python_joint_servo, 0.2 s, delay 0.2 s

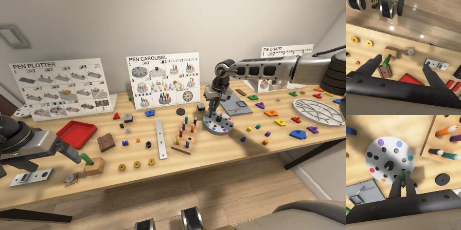R joints 98 48 -115 81 -82 72 -144, 509 -307 869, 0 0 -100, 9 100 0, 12. L joints 106 77 -111 128 -90 84 -129, 331 297 922, 0 0 -100, 0 100 0, 110. Torso joints 392. Base. Head -12 45. Camera 119 -17 1268, 69 -15 -71, -21 -98 0
right.servo_j([1.702, 0.834, -2.007, 1.414, -1.424, 1.253, -2.511])
right.gripper.move(0.012)
left.servo_j([1.849, 1.338, -1.934, 2.243, -1.579, 1.459, -2.247])
left.gripper.move(0.110)
torso.move(0.392)
base.move(0.000, 0.000, 0.000)
head.move(-0.210, 0.787)

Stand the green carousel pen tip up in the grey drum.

right.servo_j([1.667, 0.827, -2.011, 1.402, -1.438, 1.220, -2.510])
right.gripper.move(0.000)
